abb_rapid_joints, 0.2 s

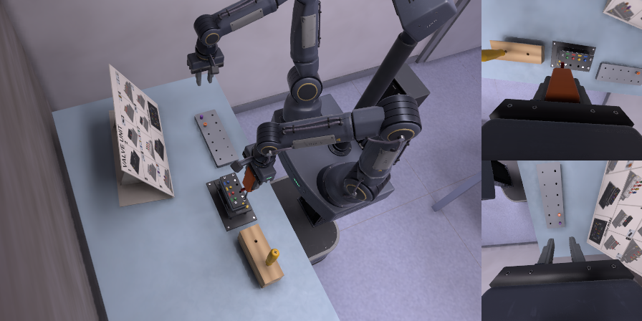R joints 23 5 14 103 -22 70 -91, 384 -337 282, 0 0 -100, 100 -1 0, 29. L joints -64 25 -40 106 -5 60 30, 386 59 266, 6 0 -100, 3 -100 0, 42. Torso joints 596. Base. Camera 773 490 1349, -30 -40 -86, -90 42 12
T_ROB_R: MoveAbsJ [22.5,5.0,13.6,102.7,-22.2,70.4,-91.0], vmax, fine, tool0;
T_ROB_R: g_MoveTo 29.3;
T_ROB_L: MoveAbsJ [-63.8,24.8,-39.6,105.9,-4.6,60.3,29.9], vmax, fine, tool0;
T_ROB_L: g_MoveTo 41.9;
Set_torso [595.9];
Set_base [0.0,0.0,0.0];

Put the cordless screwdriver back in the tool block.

T_ROB_R: MoveAbsJ [22.5,5.0,13.6,102.8,-22.2,70.4,-91.0], vmax, fine, tool0;
T_ROB_L: MoveAbsJ [-63.9,24.7,-39.6,106.0,-4.7,60.2,30.0], vmax, fine, tool0;
T_ROB_L: g_MoveTo 32.0;
Set_base [-0.1,0.0,0.0];
